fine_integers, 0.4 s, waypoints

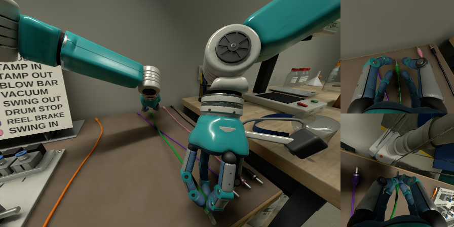R 270 -61 59, -44 12 -89, 1 99 14, 3, tips 0 -3 121, 6 0 123, 0 14 121, -13 0 121. L 684 94 54, 75 15 -64, 58 -61 54, 32, tips 0 22 124, 22 0 123, 0 -23 123, -23 0 123. Base. Head 0 25. Camera 169 0 250, 91 0 -42, 0 -100 0
26977,-6059,5894,343,-26787,-1851,341,0,-325,12108,628,0,12255,0,1355,12115,-1270,0,12138,68380,9428,5371,23295,12438,11812,3162,0,2211,12355,2221,0,12339,0,-2291,12300,-2289,0,12326,0,0,0,-13,4379

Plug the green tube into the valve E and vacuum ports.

26982,-6062,5890,339,-26789,-1845,0,0,891,11242,-1485,0,10690,0,-461,11037,579,0,11025,69511,9522,2002,22872,13960,12132,3203,0,2219,12354,2239,0,12342,0,-2306,12283,-2361,0,12334,1,0,0,-13,4379
